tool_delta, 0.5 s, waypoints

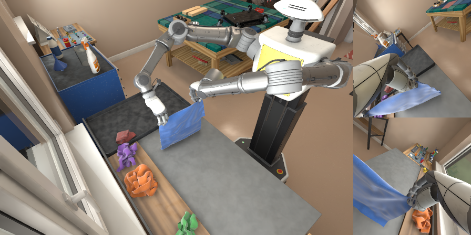R -126 773 731, 0 100 0, 59 0 -81, 0, tips 18 44 133, 25 59 135, 6 58 134, -11 54 131. L 71 757 873, -2 100 2, 60 3 -80, 0, tips 17 -41 135, 24 -54 136, 6 -53 136, -11 -52 131. Base. Camera 1061, -5 72 70, 100 7 0

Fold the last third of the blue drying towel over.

R500541517500500500501t501516493i498488495m500496498r500501500 L500542517499501500500t503475490i497513494m499508495r500500500 B500500500
